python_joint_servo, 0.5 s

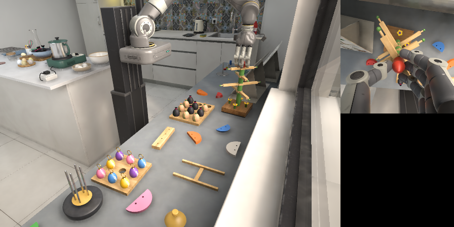R joints -56 44 -48 97 -124 -67 -81, 589 215 1105, 0 0 -100, 7 -100 0, 23, tips 0 -22 175, 30 13 176, 0 24 179, -30 14 175. Torso joints 922. Base. Camera 840 -1044 1451, -45 76 -48, 87 49 -3
arm.servo_j([-0.983, 0.760, -0.835, 1.690, -2.166, -1.172, -1.406])
arm.gripper.move(0.023)
arm.move_thumb(0.000, -0.022, 0.175)
arm.move_index(0.030, 0.013, 0.176)
arm.move_middle(0.000, 0.024, 0.179)
arm.move_ring(-0.030, 0.014, 0.175)
torso.move(0.922)
base.move(0.000, 0.000, 0.000)

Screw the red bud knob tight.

arm.servo_j([-1.012, 0.787, -0.885, 1.687, -2.111, -1.197, -1.032])
arm.gripper.move(0.008)
arm.move_thumb(0.000, -0.013, 0.172)
arm.move_middle(0.000, 0.009, 0.174)
